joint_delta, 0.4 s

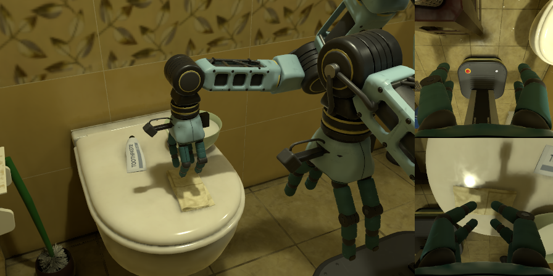R joints 2 29 6 96 29 -100 88, 410 -400 74, 0 0 -100, 0 -100 0, 23, tips 18 -19 131, 19 20 131, -19 20 131, -19 -20 131. L joints 50 12 -65 111 56 -115 173, 348 -12 232, 0 0 -100, 0 -100 0, 112, tips 19 66 131, 19 -66 131, -19 -66 131, -19 66 131. Torso joints 443. Camera 677 314 629, -34 -77 -54, -91 41 0

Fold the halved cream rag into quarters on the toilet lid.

R496471496451469549540513t500493500i500506500m500506500r500494500
